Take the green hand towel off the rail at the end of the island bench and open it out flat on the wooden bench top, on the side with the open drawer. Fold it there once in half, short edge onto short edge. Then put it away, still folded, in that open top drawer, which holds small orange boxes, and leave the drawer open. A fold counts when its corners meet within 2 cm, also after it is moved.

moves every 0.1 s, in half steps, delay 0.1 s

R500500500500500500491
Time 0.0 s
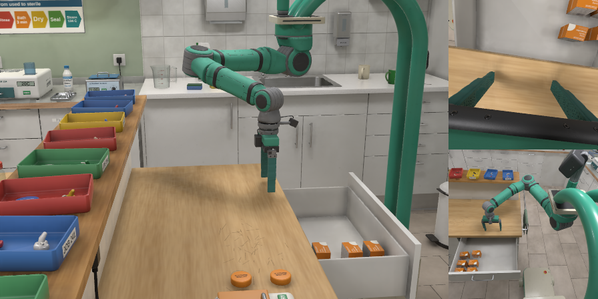C517 R537653646500600500509500400128e476560718

R486496508500510496500
R466488521497526488490
R441480538495544477500
R425476551493560469491
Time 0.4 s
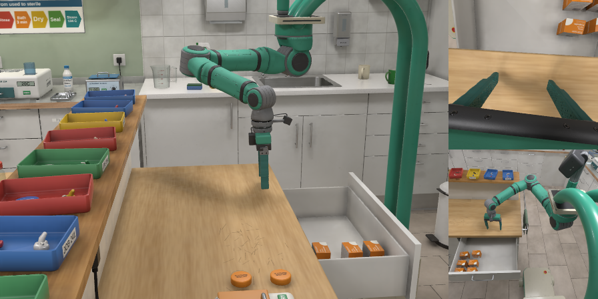C517 R530650650508600498491498400110e470561730

R413474561491570466500
R404472566491576463491
R401472568490578461500
R399474569488578461491
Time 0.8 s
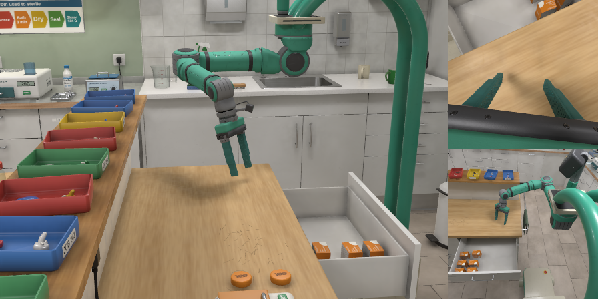C517 R510645663529594480440502420092e461569769

R402478570488574461500
R400482571488572461491
R399484572487572459500
R392486576484574458491
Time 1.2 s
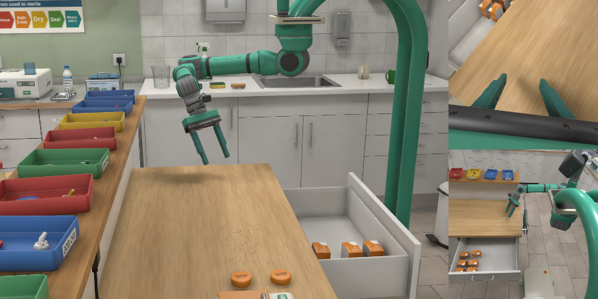C517 R489640678537580453410519462074e468581808

R386490577481572458500
R383490577476570456491
R378492573472568458500
R374494570470566460491
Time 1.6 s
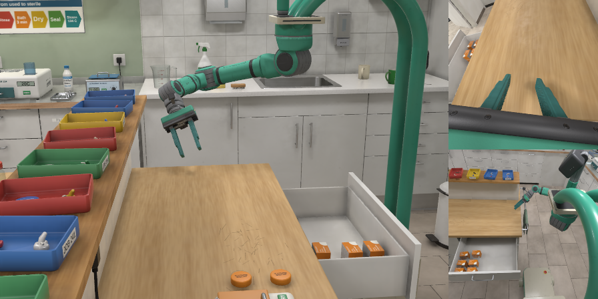C517 R464638694527559424412546504056e486598835

R370500568466562460500
R363504568461560460497
R360512567457560461500
R360524570454558463500
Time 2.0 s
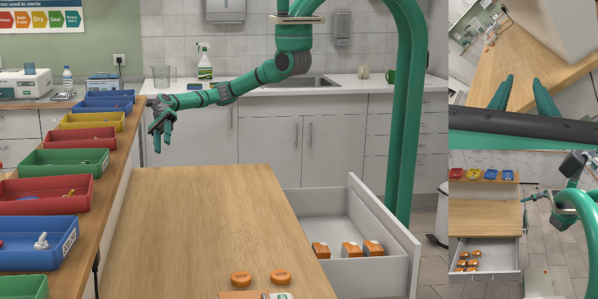C517 R435639708502530405437575522044e504620842

R370540571449556463500
R386558570446552463500
R414574567444546466500
R443584563444540471500
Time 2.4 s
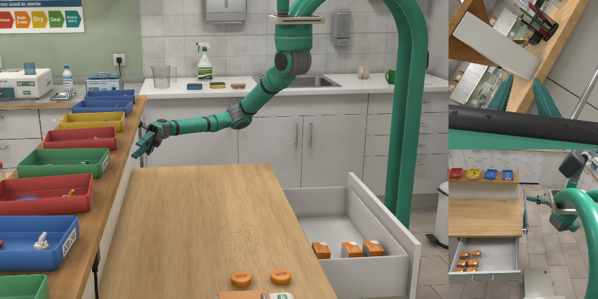C517 R410650723470497405467594507044e521646830

R464592560444538474500
R485600559445538475500
R505610558447538479500
R521616560450540479500
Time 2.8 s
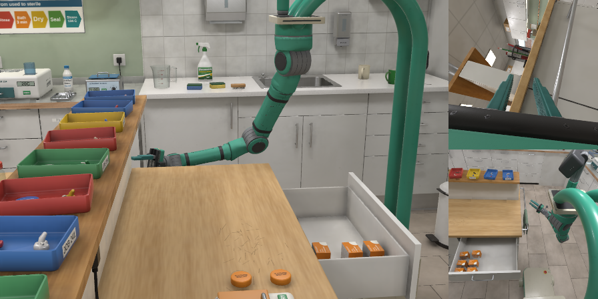C517 R406671737442470424483595475044e539666806

R532624560453540482500
R544626560458542481500
R554628561464542480500
R560628559469540479500
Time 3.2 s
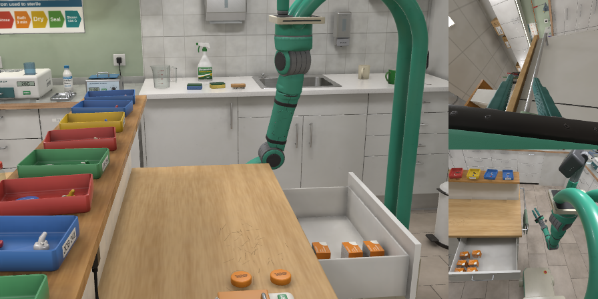C517 R415698751419462456486586451044e555674783

R564630559470540478500
R570628553472538477500
R576622547474536476500e530500423
R582618539472534477500e526496423
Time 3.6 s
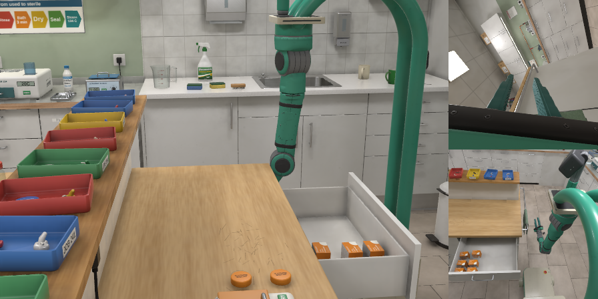C517 R430725763405471488485577438044e564675767

R590614524469530477500
R603604503463524478500
R614590479457516484500
R621566456453504489500e557486439
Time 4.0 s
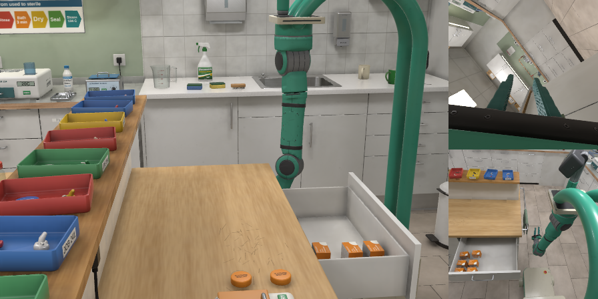C517 R451748764401487511483560422044e570674753

R625540444454494493500e576484444
R628518433455486495500e596476439
R625500435456478494500e610468446
R609482437459476487500e629458454
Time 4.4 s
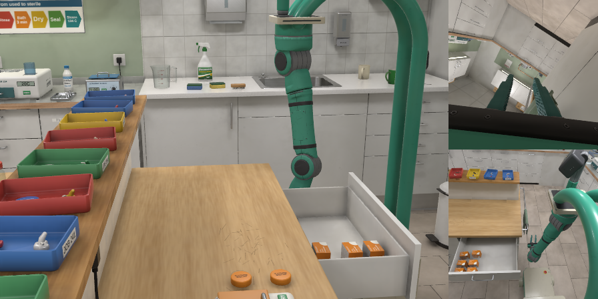C517 R478753752400496505494531405044e590669740

R585462443467480480500
R565448446472484477500
R544432449474490476500
R523420450476498477500
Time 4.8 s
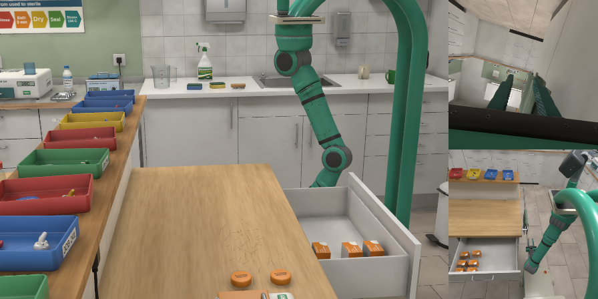C517 R493744740401513492509508401044e620656735

R509430461485504483500
R502454477492504491500
R499478491
hold
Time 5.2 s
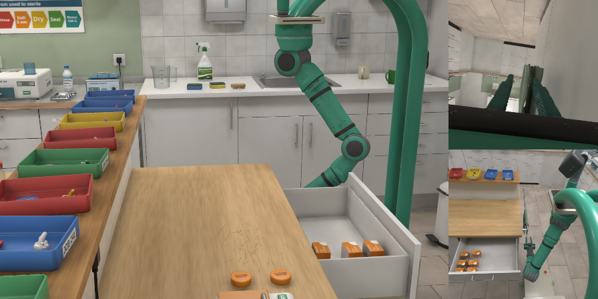C517 R495733735403521492508500400044e631648733

hold
R500500500
hold
R492502498500498500500
R482506497501496502500
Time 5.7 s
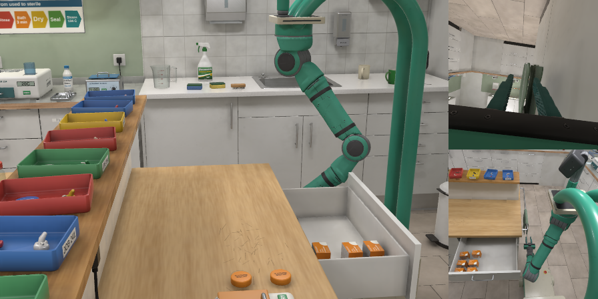C517 R495733735403521492508500400044e630649734

R465510496499492503500e475528525
R450514495499488506500e464538534
R440514494499492506500
R435512493500496507500
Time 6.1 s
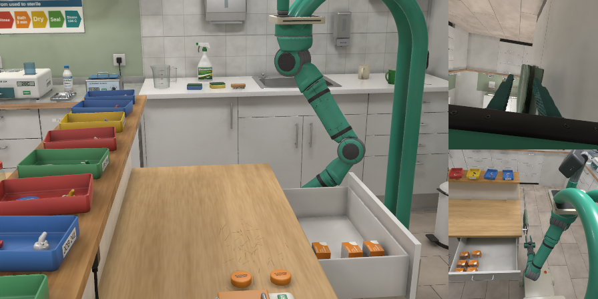C517 R486735734403518486514500401044e623656738

R432510493500500507500
R431510495500502507500
R433510494500502507500
R433510494498502508500
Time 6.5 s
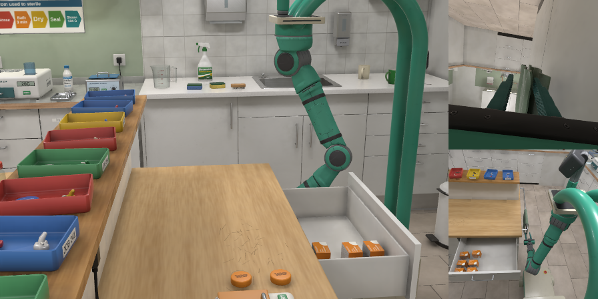C517 R472738732402512487513500401044e609662738

R435510493498502508500
R440508494500504507500
R455506495500502504500e449512494
R469504496499500503500
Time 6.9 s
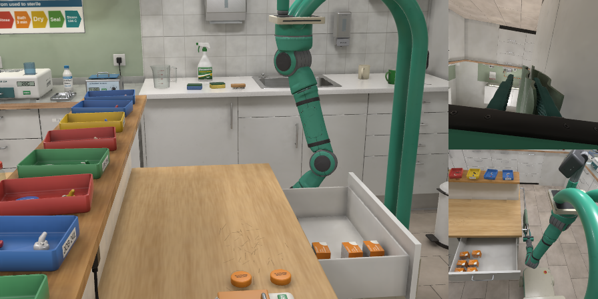C517 R459739731401506489511500401044e596666737

R485504498
hold
R500500500
R500498500500500500493
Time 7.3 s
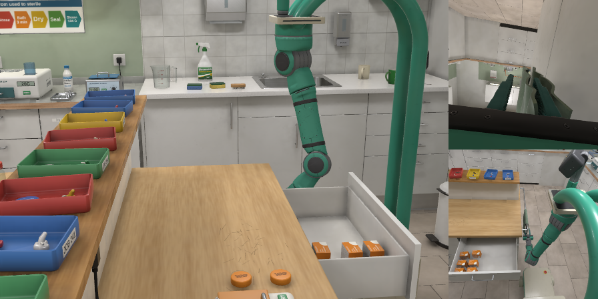C517 R456740730401505489511500401044e594667737

hold
R500500500500500500493
hold
R500500500500500500493
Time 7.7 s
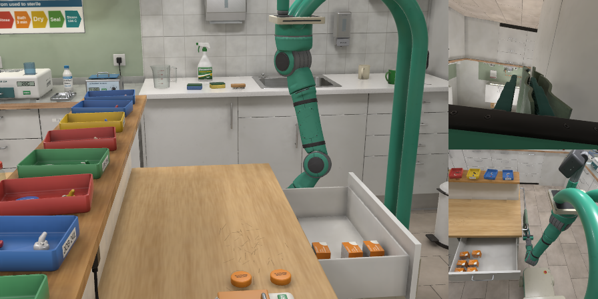C517 R456740730401505489511500401030e594667737

hold
R500500500500500500493
hold
R500500500500500500494
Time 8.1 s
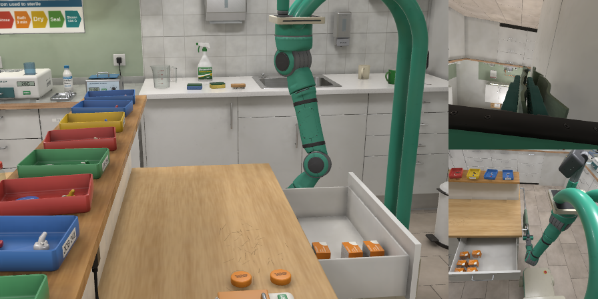C517 R456740730401505489511500401016e594667737

hold
R500500500500500500497
hold
R500500500500500500497
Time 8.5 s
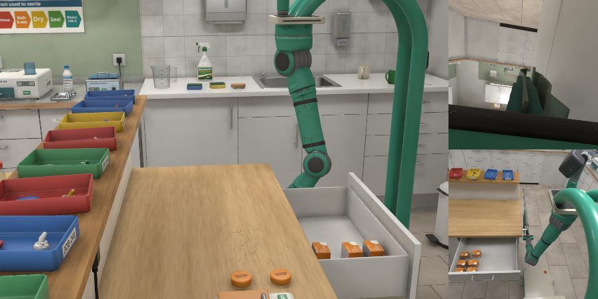C517 R456740730401505489511500401005e594667737

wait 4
R500500500500500500504
hold
R499496506506500499500
R496488517520500497500
